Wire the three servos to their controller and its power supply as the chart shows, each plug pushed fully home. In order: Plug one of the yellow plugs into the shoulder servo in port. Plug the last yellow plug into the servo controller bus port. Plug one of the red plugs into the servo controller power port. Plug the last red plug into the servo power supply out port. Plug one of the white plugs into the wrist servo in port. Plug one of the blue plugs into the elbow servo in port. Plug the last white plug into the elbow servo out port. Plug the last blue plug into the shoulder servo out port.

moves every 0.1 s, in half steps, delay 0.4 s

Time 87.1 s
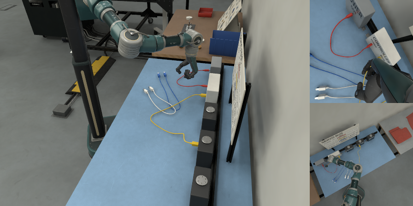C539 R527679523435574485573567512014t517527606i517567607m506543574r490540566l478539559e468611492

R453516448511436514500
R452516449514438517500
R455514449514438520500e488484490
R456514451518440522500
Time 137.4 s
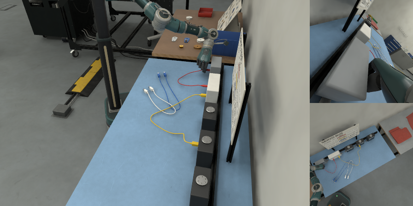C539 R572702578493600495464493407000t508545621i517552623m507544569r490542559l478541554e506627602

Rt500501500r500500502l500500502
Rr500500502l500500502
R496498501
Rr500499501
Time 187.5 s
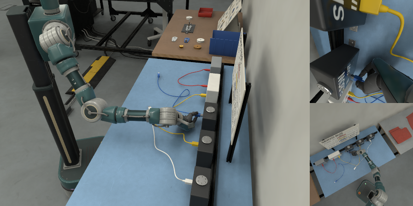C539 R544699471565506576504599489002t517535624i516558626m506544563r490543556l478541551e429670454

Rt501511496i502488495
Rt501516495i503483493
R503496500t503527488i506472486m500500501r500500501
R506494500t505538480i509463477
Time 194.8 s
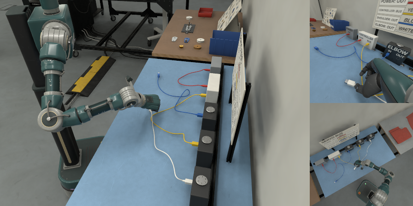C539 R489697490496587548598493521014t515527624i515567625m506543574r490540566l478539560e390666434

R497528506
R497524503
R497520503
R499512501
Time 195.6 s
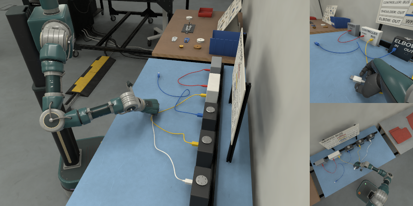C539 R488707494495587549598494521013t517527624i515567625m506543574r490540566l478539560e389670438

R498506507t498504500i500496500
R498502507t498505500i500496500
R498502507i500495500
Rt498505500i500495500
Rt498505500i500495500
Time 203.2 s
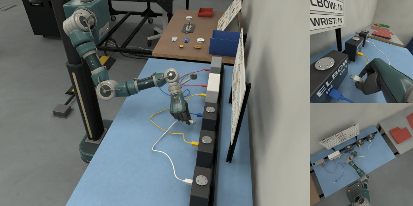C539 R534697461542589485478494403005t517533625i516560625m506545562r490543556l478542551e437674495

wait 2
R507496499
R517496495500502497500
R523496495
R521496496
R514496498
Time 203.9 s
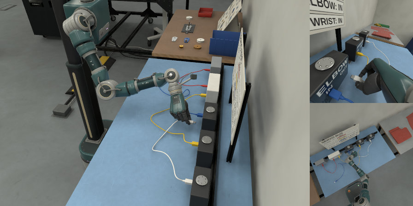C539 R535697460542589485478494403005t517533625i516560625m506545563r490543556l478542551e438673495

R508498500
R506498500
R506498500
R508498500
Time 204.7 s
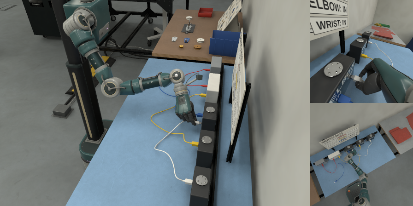C539 R541697458543589485477494403005t517533625i516560625m506545563r490543556l478542551e443671497

Rt502511497i502488496l501500500
R501500501t503516494i503484494
R504500504t503528488i505473487l501500500
R508500506t505538480i508463479
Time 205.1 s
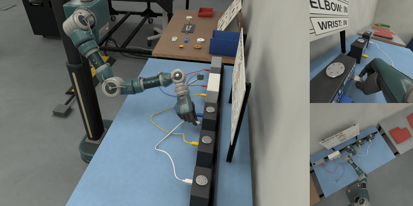C539 R541696458543589485477494403004t516533624i516560625m506545563r490543556l478542551e444670497

R514498506i508463478
R518498505m500501499r500500499
R518498505i508462478l500500499
R520498506
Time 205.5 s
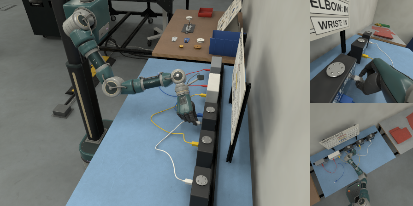C539 R542697459543589484477494403002t516535624i516560625m506544564r490543557l479542551e445670497

R518498505
R515498505
Rt506536481
hold
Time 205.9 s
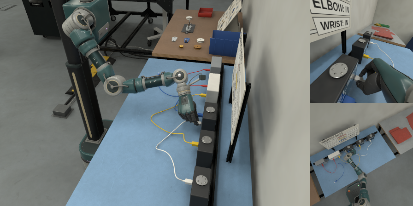C539 R544697458542589484476494403002t515537623i516560625m506545563r490543556l478541551e447669498

hold
R514500506
R515502507
R518500508
R520500506t509532483i509458477
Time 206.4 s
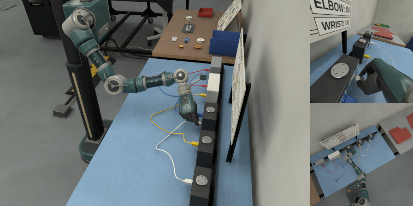C539 R544696458542589484476494403001t512538623i515562625m506545563r490543556l478541551e448669498

R520500506t509532482i509458477
hold
hold
R508498506
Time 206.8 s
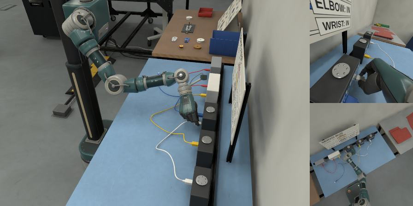C539 R545697458542589484476494403000t511540622i515564626m506545563r490543556l478541551e448668499

R504498504
R501498504
R498496504501498499500
R498496504e495498491
hold
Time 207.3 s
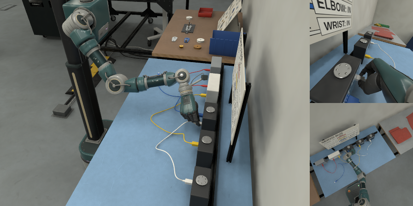C539 R545697458543589484476494403000t511540622i515564626m506545563r490543556l478541551e449668499

hold
Rt505525487i506467485
Rt502509497i502488497
Rt500499500i500501500
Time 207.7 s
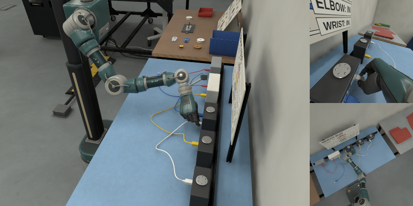C539 R545697459543589484476494403000t512540622i515564626m506545563r490543556l478541551e448668498

Rt500499500i499501500
Rt500499500i500502500
Rt500498500
Rt500493500i500504499m500500502r500499501l500499501
Rt502491501i500503499m500501504r500499502
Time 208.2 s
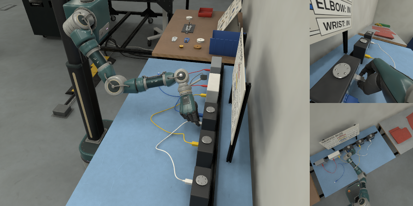C539 R545696459543589485477495403003t512537623i515566626m506545563r490543556l478541551e448668497

Rm500498507r500498506l500499504
Rt502496501i500499500m500498508r500499504l501499504
Rt501498501i500497500l501499506
Rm500499503r500498503
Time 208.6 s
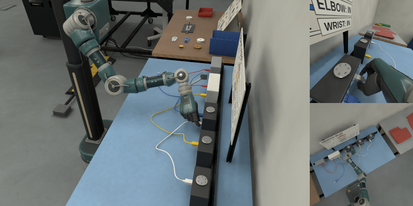C539 R545696459543589485477495403011t513532623i515569625m506546565r490542557l478541551e448668497

Rm500500502r500498503l500500504
Rr500499503l500500502
R497496503i500499500m500501502
R497480503r500501501
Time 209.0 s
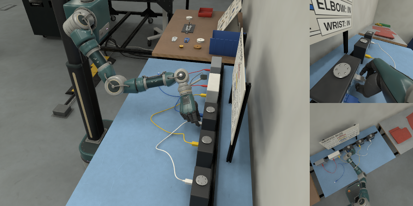C539 R545696459543589485477495403013t514527624i515568625m507543572r490540562l479539557e447668497

R494464503r500501501
R493456504r500501501
R489454505
R484450507r500500501
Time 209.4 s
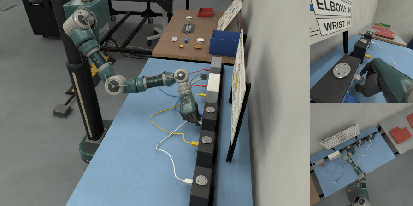C539 R545696459543589485477495403013t515527624i515567625m507543574r490539565l478539559e447668497

R479446507
R473434509e493492481
R467424512e495488477
R471430511
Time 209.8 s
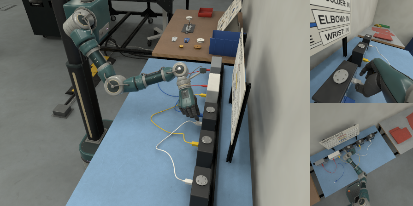C539 R543685459543589485477495403013t515527624i515567625m507544574r490540566l478539559e447667496

R477448508
R489472505
hold
hold
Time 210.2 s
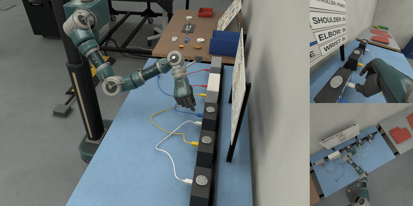C539 R537673461543589485477495403013t515527624i515567625m507544574r490540566l478539559e446666493

hold
B499499501
B494496508
R497498503 B484491522
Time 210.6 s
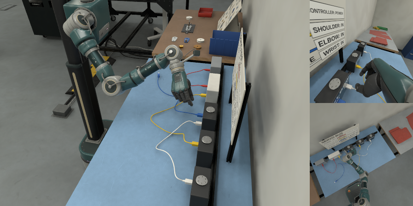C539 R536668461543589485477495403013t515527624i515567625m507544574r490540566l478539559e446665491

B472484539
B462478552
B455473562
B450470569
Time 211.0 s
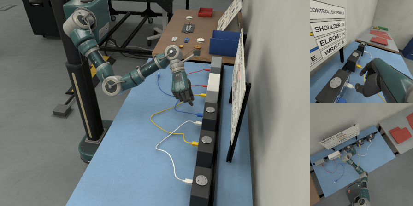C539 R536668463543589486478495402013t515527624i515567625m507544574r490540566l478539559e446665491

B449469572
B450469570
B454471565
B461476556
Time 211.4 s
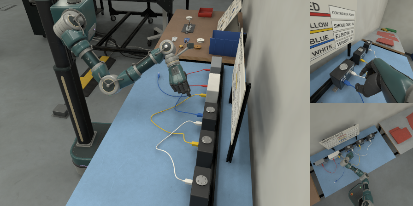C539 R533668484545589494497495400013t515527624i515567625m507544574r490540566l478539559e440665495

B469482544
B479488530
B491494514
hold
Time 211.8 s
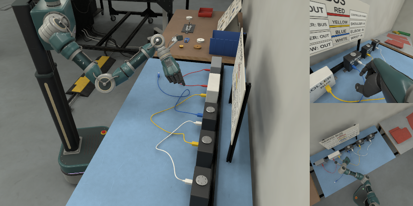C539 R527668504546589503517495402013t515527624i515567625m507544574r490540566l478539559e434665497

hold
hold
hold
hold
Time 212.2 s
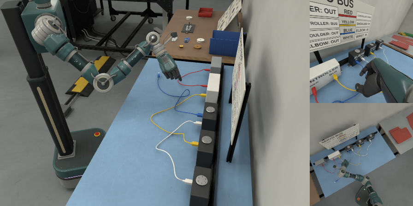C539 R526668510545589505522495403013t515527624i515567625m507544574r490540566l478539559e433665498

hold
hold
hold
hold
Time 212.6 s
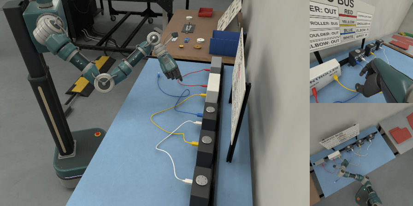C539 R526668510546589505522495403013t515527624i515567625m507544574r490540566l478539559e433665498

R490492521503486506500
R482486545508470512500
R471496574510454516500
R462512600510440516500
R458526612510436510500e479522501
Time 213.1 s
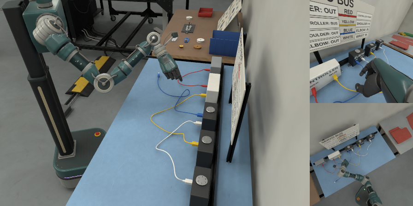C539 R526668510545589505522495403013t515527624i515567625m507544574r490540566l478539559e432665498

R453532613510436504500
R452540612508436500500
R452546612507434496500
R453554611506436489500
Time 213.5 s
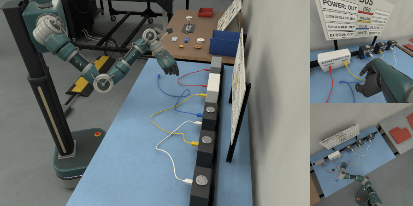C539 R520668525531592523552504414013t515527624i515567625m507544574r490540566l478539559e431667499

R455562604505438485500e455528488
R460566585505446482500e457522481
R467566564505456482500
R478560540503470486500
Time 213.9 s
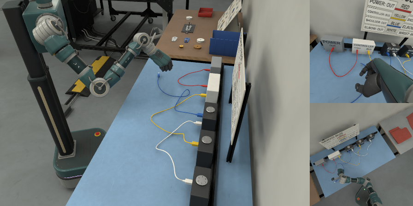C539 R510676549515591539585508448013t515527624i515567625m507544574r490540566l478539559e424673499

R488548520502482490500
R494528508
R497510503501498499500
hold
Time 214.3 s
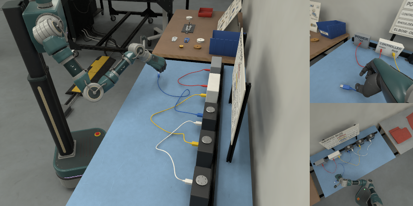C539 R501690568508588546599498485013t515527624i515567625m507544574r490540566l478539559e415678496

hold
hold
hold
R500508517
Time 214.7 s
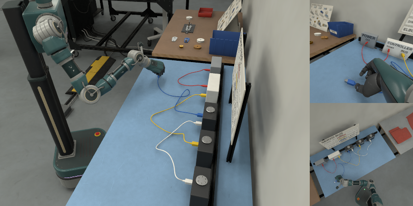C539 R499696571508587548600494494013t515527624i515567625m507544574r490540566l478539559e412680495

R502518531500498497500
R501526533
R501528521
R498530513
R498528504
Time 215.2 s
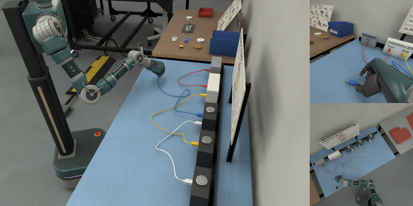C539 R500698574508587548600494494013t515527624i515567625m507544574r490540566l478539559e412680497

R499524501
R499520501
hold
R497510503t500499500
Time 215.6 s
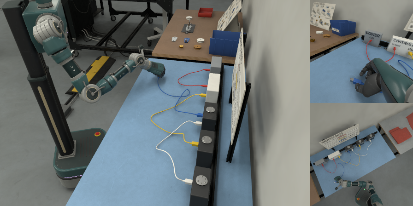C539 R500704577509587548600493494013t515527624i515567625m507544574r490540566l478539559e411682499

hold
Rt498498500
Rt498501500i500498500
R496504504t499503500i500495500
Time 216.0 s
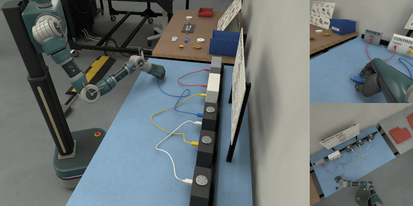C539 R500706577509587549600493494013t516527624i515567625m507544574r490540566l478539559e410682500

R493500504
Rt499503500i500495500
Rt499503500i500495500
Ri500495500
Rt499503500i500495500
Rt499503500i500495500
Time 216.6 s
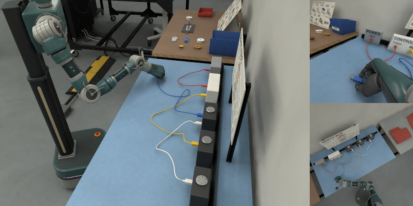C539 R500706577508587548600493494008t516530624i515563625m507544574r490540566l478539559e410682500

Rt499500500i500499500
Rt500507498i501492497m500500499r500500499l501500499
R497500500t501515495i503484493m500500497r500500497l501500497
R497494500t502521492i504479490
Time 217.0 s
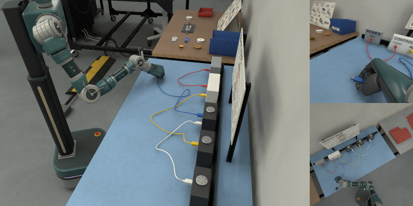C539 R500706577509587548600493494005t516532624i516558626m507544575r490540566l478539559e410682500

R499488501t501518494i503484493m500500497r500500497l501500497
R499476501t500511497i501491497m500500497r500500497l501500498
R497466500t500508498i501493498m500500497r500500497l500500498
R497456494i501492497m500500497r500500497l500500498
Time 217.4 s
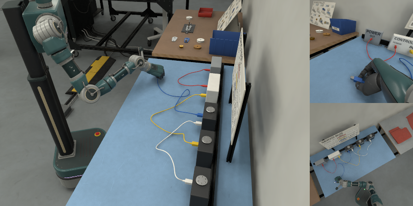C539 R499706577509587548600493494002t516533624i516555625m507544573r490540564l479539558e410682500

R497452494m500500497r500500497l500500498
R497452491m500500497l500501498
R496458490e516486485
R499474493t501509497m500500497r500501498l500501498
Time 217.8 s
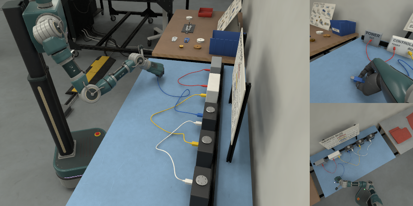C539 R500701577509587548600493494002t515533624i516556626m507544569r490540561l479539555e411681499

R499490499
hold
Rm500501498r499502499l500501499
hold
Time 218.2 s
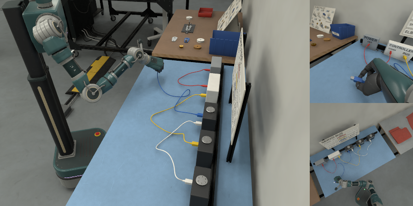C539 R499691574509587548600493494003t515532624i516556625m507544566r490540558l479540552e414679497

hold
R499500501
hold
R499500501
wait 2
B501498500
